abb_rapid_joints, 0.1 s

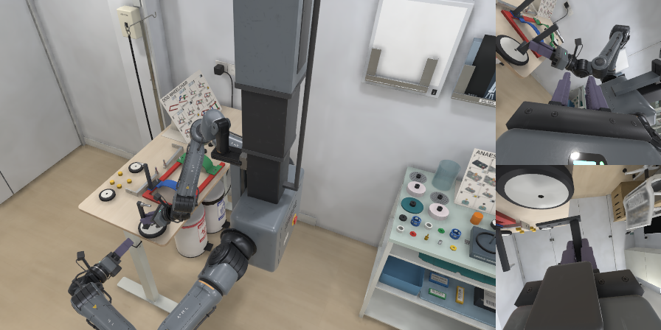R joints 118 -7 -124 111 -66 -45 22, 530 55 1015, 86 15 -48, -17 99 0, 15. L joints 48 77 -50 102 -29 71 -69, 442 258 1134, -10 -100 -1, -62 5 78, 31. Torso joints 387. Base. Camera -283 839 2228, 29 -69 -66, -92 -38 -1
T_ROB_R: MoveAbsJ [118.1,-7.3,-123.9,111.4,-65.6,-44.8,21.7], vmax, fine, tool0;
T_ROB_R: g_MoveTo 15.1;
T_ROB_L: MoveAbsJ [47.8,77.2,-50.1,102.1,-29.3,71.3,-68.7], vmax, fine, tool0;
T_ROB_L: g_MoveTo 31.1;
Set_torso [386.6];
Set_base [0.0,0.0,0.0];

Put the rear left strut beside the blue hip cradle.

T_ROB_R: MoveAbsJ [118.1,-7.4,-123.8,111.5,-65.8,-44.8,22.0], vmax, fine, tool0;
T_ROB_R: g_MoveTo 0.1;
T_ROB_L: MoveAbsJ [47.4,77.4,-49.9,102.3,-28.9,71.3,-68.5], vmax, fine, tool0;
Set_base [-18.8,-36.5,-6.0];
